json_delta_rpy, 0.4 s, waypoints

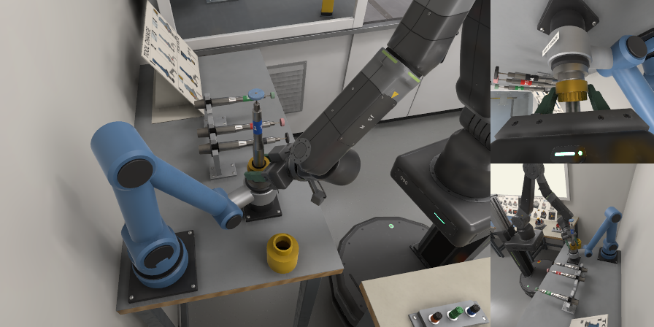R 543 -189 160, 43 -70 -57, 85 53 0, 59. Camera 728 300 758, -20 -64 -75, -93 36 -6

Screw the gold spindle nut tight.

{"arm": {"position": {"x": -0.4, "y": 0.4, "z": 0.0}, "rotation": {"roll": 0.4, "pitch": -0.4, "yaw": -29.9}, "grip": 0.67}}
